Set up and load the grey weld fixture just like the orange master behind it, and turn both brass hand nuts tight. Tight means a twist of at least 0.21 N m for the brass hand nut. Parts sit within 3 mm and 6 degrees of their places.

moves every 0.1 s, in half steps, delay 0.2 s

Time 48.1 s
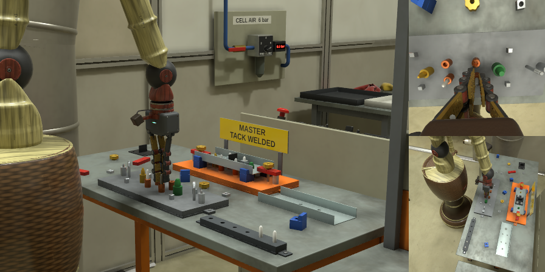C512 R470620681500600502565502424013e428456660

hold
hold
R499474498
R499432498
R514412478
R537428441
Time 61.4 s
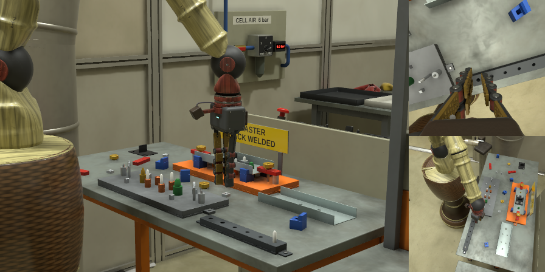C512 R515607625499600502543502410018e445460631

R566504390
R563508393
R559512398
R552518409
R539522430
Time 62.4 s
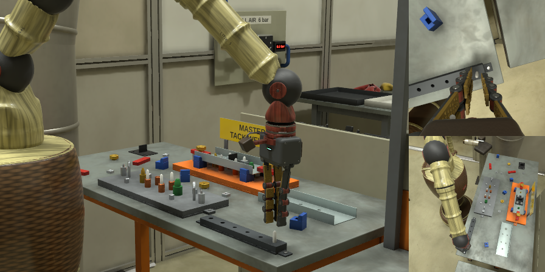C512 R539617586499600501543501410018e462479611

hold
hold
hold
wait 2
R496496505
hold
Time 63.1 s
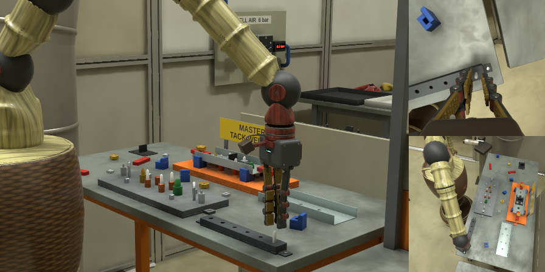C512 R538617586499600501542501409018e461479611

hold
hold
R497518502
R497538502
R497540502
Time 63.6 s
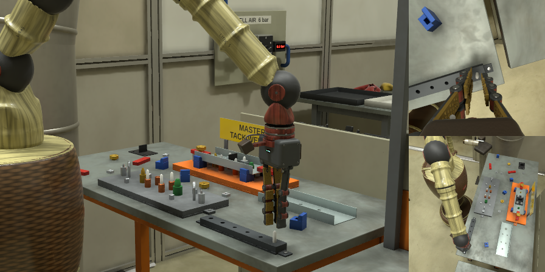C512 R538618587500600500542501409018e462480611

R500524500
R497508499
R494502502
hold
hold
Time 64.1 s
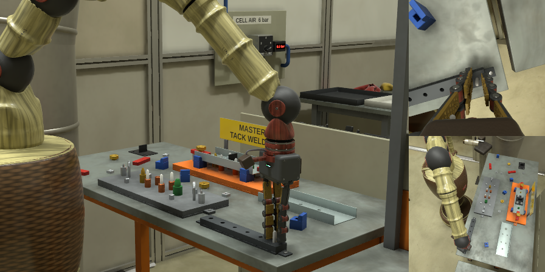C512 R538625587499600501542501409018e464484610

R498496501500498500489
hold
hold
hold
hold
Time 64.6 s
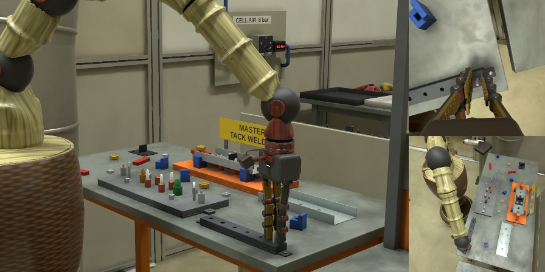C512 R538625587499600501543501410012e464484610

hold
R497492499
R497468499500502500497
R498442501
R498428501499500498506
R497436502
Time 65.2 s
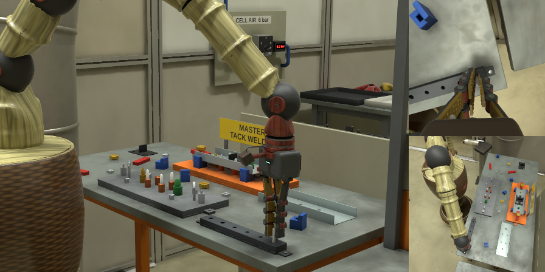C512 R539620587499600501542501409007e462481611

R498452501
R498470501
R498484501
R498492501
hold
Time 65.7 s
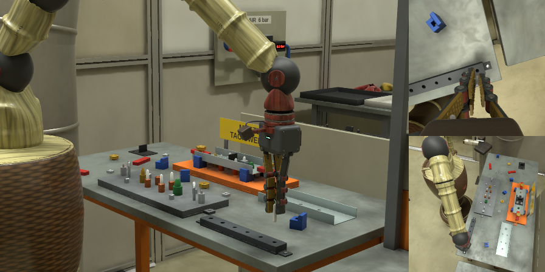C512 R538610587500600500543500410007e459475612

R497496499500500500500
hold
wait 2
R474490540
R449484578500502500500
R431480602500504500500
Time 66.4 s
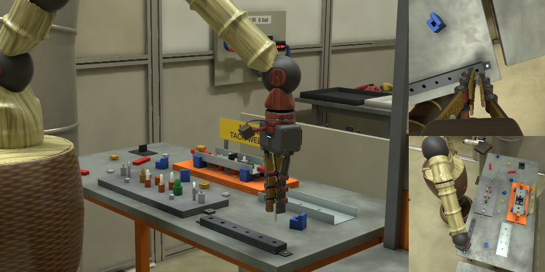C512 R538610587499600500543501410007e458474613

R427480607501504502500
R427486607501506502500
R427490607501508502500
R429492609503510501500
R428492611503510501500
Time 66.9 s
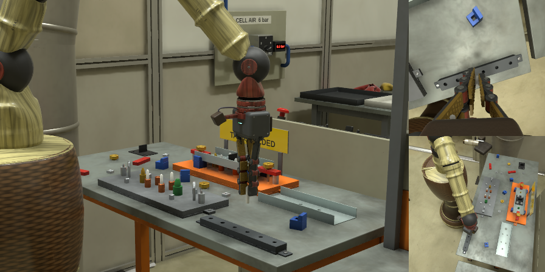C512 R521606614500600499539499408007e446461627

R426494613502510503500
R425496611502510503500
R427498610503510501500
R427498610503508501500
R429498609503508501500
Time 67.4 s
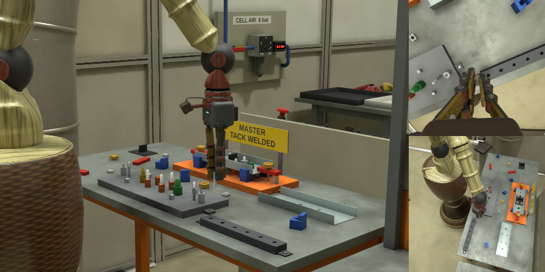C512 R503605642500600500531500405007e435454641

R430498610503510501500
R428498611504510502500
R428498611504510502500
R428500611504508502500
R430502608503506501500
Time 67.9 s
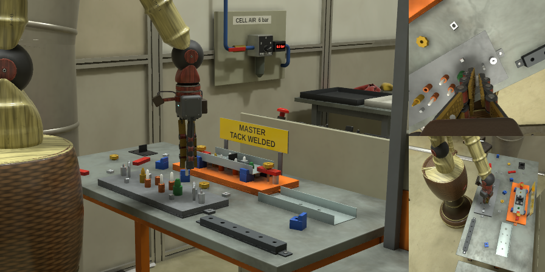C512 R485606671500600500523500403007e425451653

R434508598501504502500
R443514584502504503500
R461524560
R478530532
R492524510
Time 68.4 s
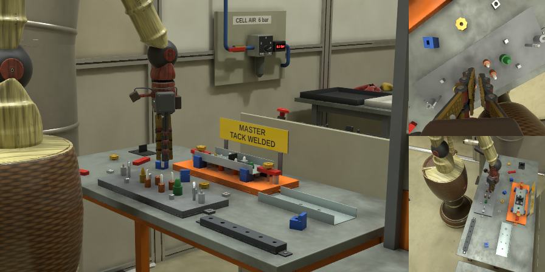C512 R469608696500600500518500402007e420452665

R498512501
R499502498502500499500
hold
hold
hold
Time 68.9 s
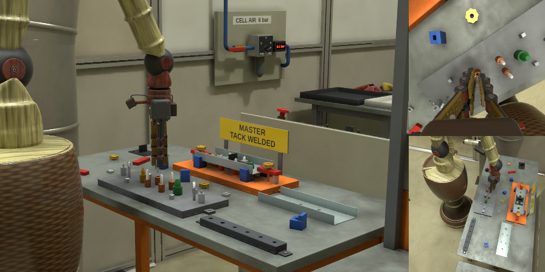C512 R467613699499600501518501402007e422454667

R501498497
hold
R499498496
R500498493
hold
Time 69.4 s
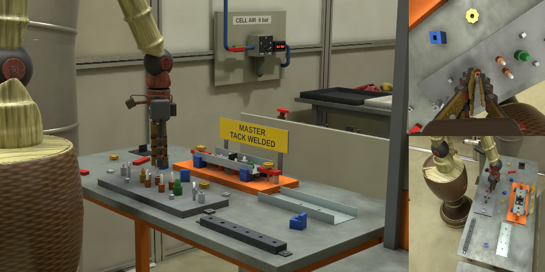C512 R467613699499600501518501402007e422454667

hold
R501498497
hold
hold
R499504498
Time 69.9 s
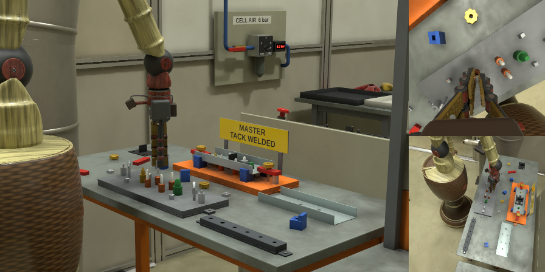C512 R467613698499600501518501402007e422454667

R499508498
R498510497
R501506497
R501506497
R501506497
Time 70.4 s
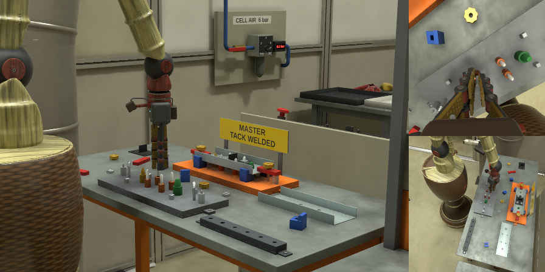C512 R467616698499600501518501402007e424456668

R499510496
R499514496
R499512496
R501508497
hold
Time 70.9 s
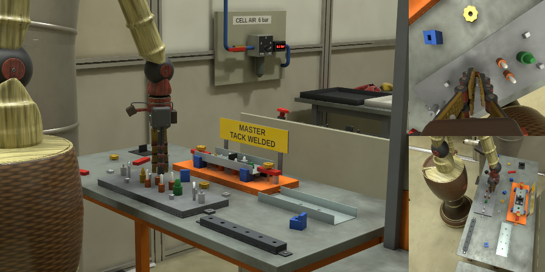C512 R467619698499600501518501402007e426458669

hold
R499500496502500499535
hold
hold
hold
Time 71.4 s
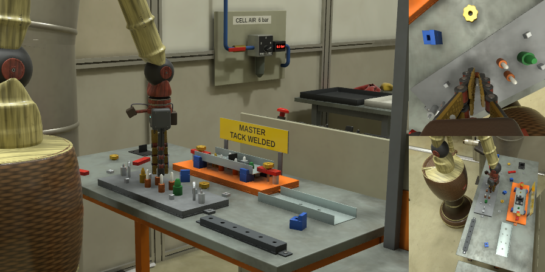C512 R467619698499600502518502402007e426458669

hold
hold
hold
Re513500513
hold
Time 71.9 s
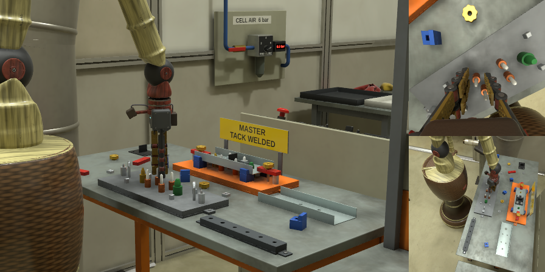C512 R467620698499600502518502402040e426458669

hold
R499488498
R499450498
R500418510500502500500
R499422552500512500500
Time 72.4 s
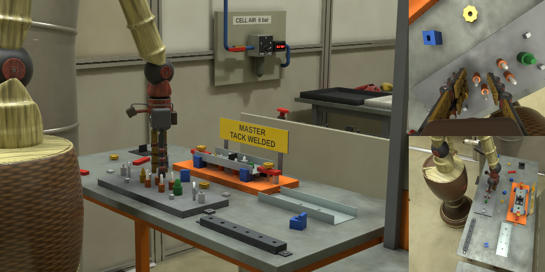C512 R467616698499600502518502402042e424455668

R493452594498522501500
R495484622498536501500
R494504630500548500500
R493514628501554502500
R490514625503556501500
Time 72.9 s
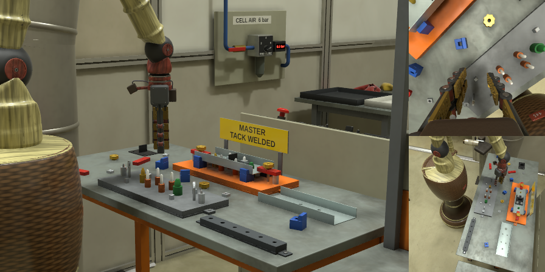C512 R467606722500600500493500400042e420454677

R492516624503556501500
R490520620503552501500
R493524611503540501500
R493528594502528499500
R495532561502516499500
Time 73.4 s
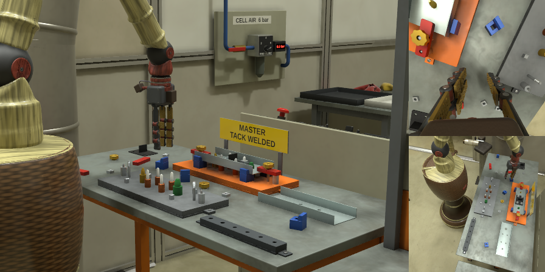C512 R464612754500600500450500413042e422465696

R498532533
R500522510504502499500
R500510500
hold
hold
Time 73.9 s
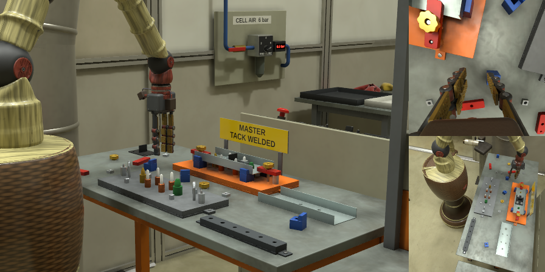C512 R464619763500600500444500417042e423472703

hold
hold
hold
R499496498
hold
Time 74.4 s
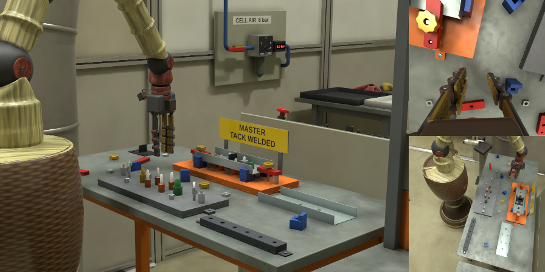C512 R464619763500600501444501417042e424472703

hold
R491492494
R463468477500504500500
R432448457500508500500
R410456442500512500500
R408488439500512500500
R435520457498508501500
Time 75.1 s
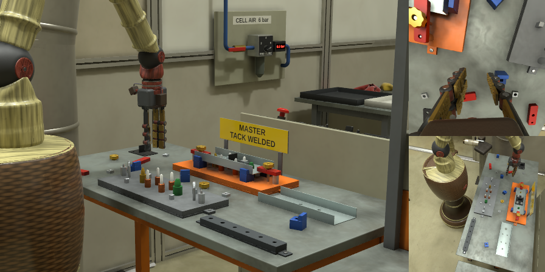C512 R452612756501600501440501420042e415463697

R467536476499504503500
R489532491
R496518493
hold
hold
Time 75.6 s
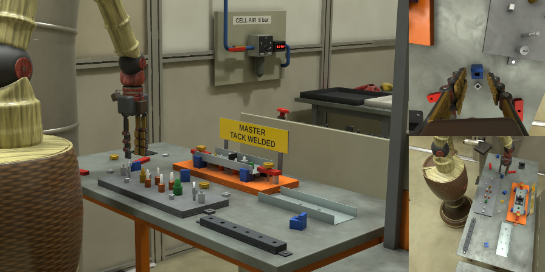C512 R443619750500600501437501423042e413464697

hold
hold
R502520499
R501540497
R499546496
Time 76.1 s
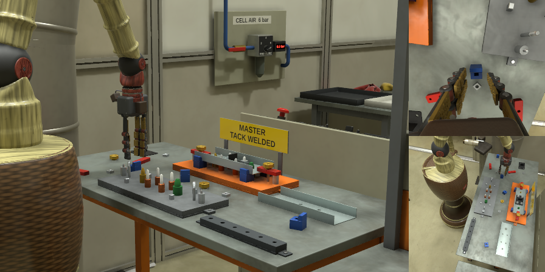C512 R443620750500600501437501423042e413465697

R500534500
R499522498
R497514495
hold
hold
